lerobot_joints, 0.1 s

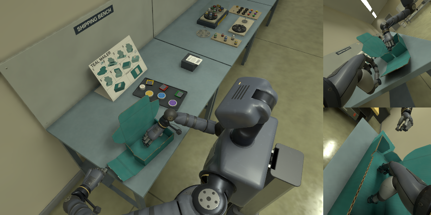R joints 6 14 -16 107 -143 75 127, 470 -108 16, 21 -6 -98, 35 94 2, 88, tips 12 -4 124, 19 98 125, 4 99 125, -12 100 122, -27 98 105. L joints 80 43 -125 57 12 66 46, 572 219 95, 16 -54 -83, 5 84 -54, 0, tips 17 -39 105, 20 -52 107, 6 -45 64, -10 -42 57, -21 -41 52. Torso joints 796. Base. Camera 107 454 1152, 30 -56 -77, -88 -47 -1
{"right_j1.pos": 6.3, "right_j2.pos": 13.7, "right_j3.pos": -16.0, "right_j4.pos": 106.6, "right_j5.pos": -142.5, "right_j6.pos": 75.0, "right_j7.pos": 127.0, "right_grip.pos": 92, "right_thumb_x.pos": 12.4, "right_thumb_y.pos": -4.5, "right_thumb_z.pos": 124.1, "right_index_x.pos": 19.4, "right_index_y.pos": 98.4, "right_index_z.pos": 125.1, "right_middle_x.pos": 4.1, "right_middle_y.pos": 99.1, "right_middle_z.pos": 125.3, "right_ring_x.pos": -12.1, "right_ring_y.pos": 100.0, "right_ring_z.pos": 121.7, "right_little_x.pos": -27.4, "right_little_y.pos": 98.5, "right_little_z.pos": 105.4, "left_j1.pos": 80.0, "left_j2.pos": 42.7, "left_j3.pos": -125.1, "left_j4.pos": 57.2, "left_j5.pos": 12.3, "left_j6.pos": 65.6, "left_j7.pos": 46.0, "left_grip.pos": 0, "left_thumb_x.pos": 17.4, "left_thumb_y.pos": -39.3, "left_thumb_z.pos": 105.2, "left_index_x.pos": 20.4, "left_index_y.pos": -52.3, "left_index_z.pos": 107.0, "left_middle_x.pos": 6.4, "left_middle_y.pos": -44.8, "left_middle_z.pos": 63.8, "left_ring_x.pos": -9.7, "left_ring_y.pos": -42.2, "left_ring_z.pos": 56.9, "left_little_x.pos": -21.3, "left_little_y.pos": -41.3, "left_little_z.pos": 51.8, "t1.pos": 795.9, "forward.pos": 0.0, "left.pos": 0.0, "turn_left.pos": 0.0}

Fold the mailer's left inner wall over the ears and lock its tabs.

{"right_j1.pos": 6.3, "right_j2.pos": 13.7, "right_j3.pos": -16.3, "right_j4.pos": 105.2, "right_j5.pos": -142.9, "right_j6.pos": 74.7, "right_j7.pos": 126.6, "right_grip.pos": 92, "right_thumb_x.pos": 14.6, "right_thumb_y.pos": -4.9, "right_thumb_z.pos": 124.2, "right_index_x.pos": 20.9, "right_index_y.pos": 97.9, "right_index_z.pos": 125.4, "right_middle_x.pos": 4.1, "right_middle_y.pos": 98.5, "right_middle_z.pos": 125.3, "right_ring_x.pos": -12.1, "right_ring_y.pos": 100.2, "right_ring_z.pos": 121.7, "right_little_x.pos": -27.6, "right_little_y.pos": 99.5, "right_little_z.pos": 105.2, "left_j1.pos": 75.7, "left_j2.pos": 35.4, "left_j3.pos": -124.8, "left_j4.pos": 39.0, "left_j5.pos": 9.7, "left_j6.pos": 80.9, "left_j7.pos": 42.4, "left_grip.pos": 0, "left_thumb_x.pos": 19.4, "left_thumb_y.pos": -50.3, "left_thumb_z.pos": 98.2, "left_index_x.pos": 22.4, "left_index_y.pos": -42.3, "left_index_z.pos": 100.0, "left_middle_x.pos": 6.4, "left_middle_y.pos": -43.5, "left_middle_z.pos": 66.7, "left_ring_x.pos": -9.7, "left_ring_y.pos": -41.2, "left_ring_z.pos": 59.9, "left_little_x.pos": -21.0, "left_little_y.pos": -40.9, "left_little_z.pos": 53.2, "t1.pos": 795.2, "forward.pos": 0.0, "left.pos": 0.0, "turn_left.pos": 0.0}
